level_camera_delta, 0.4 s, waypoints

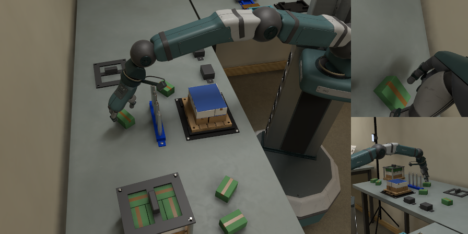R -175 718 706, -7 93 36, -71 21 -67, 35, tips 15 12 124, 15 81 126, 7 43 74. Base. Camera 769, 0 72 69, 100 1 0

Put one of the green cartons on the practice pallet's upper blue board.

R500525500500500500491t500506500i500494500m500500500 B500500500
